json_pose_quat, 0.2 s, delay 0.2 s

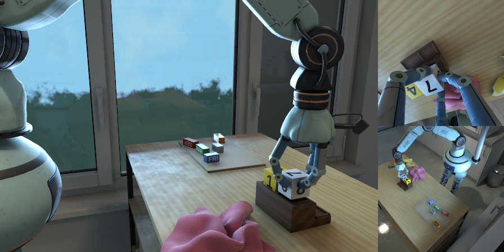R 515 -238 99, 2 3 -100, -89 -46 -3, 27, tips 0 -31 146, 2 1 144, -27 16 146. Base. Camera 98 -677 352, 37 90 -24, 93 -38 0
{"arm": {"position": [0.515, -0.238, 0.099], "rotation": [0.016, -0.855, 0.518, 0.000], "gripper": 0.027, "thumb": [0.000, -0.031, 0.146], "index": [0.002, 0.001, 0.144], "middle": [-0.027, 0.016, 0.146]}, "base": [0.000, 0.000, 0.000]}

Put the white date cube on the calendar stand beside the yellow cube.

{"arm": {"position": [0.517, -0.235, 0.094], "rotation": [0.026, -0.860, 0.509, 0.012], "gripper": 0.012, "thumb": [0.000, -0.018, 0.142], "index": [-0.001, -0.002, 0.142], "middle": [-0.014, 0.001, 0.139]}}
